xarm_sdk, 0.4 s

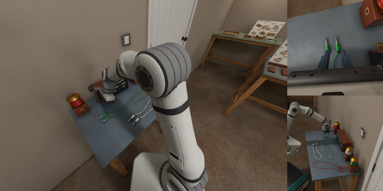R 364 431 79, -28 30 -91, 74 68 -1, 29. Base. Camera 5 156 564, 71 5 -70, 7 -100 0
arm.set_servo_cartesian([363.8, 430.8, 78.6, -179.6, -24.3, 132.4])
arm.set_gripper_position(227)
base.move(0.0, 0.0, 0.0)

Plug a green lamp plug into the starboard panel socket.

arm.set_servo_cartesian([360.9, 442.3, 64.1, -179.6, -24.3, 134.9])
base.move(-0.1, 0.0, 0.0)
